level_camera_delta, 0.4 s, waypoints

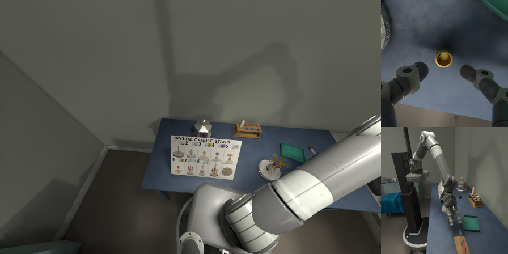R 724 814 259, 0 100 0, 99 0 12, 45, tips 0 -35 175, 30 124 157, 0 33 178, -30 125 156. Base. Camera 905, 0 80 60, 100 0 0

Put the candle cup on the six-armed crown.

R502551500500500500501t500500500i500500500m500500500r500500500 B500500500
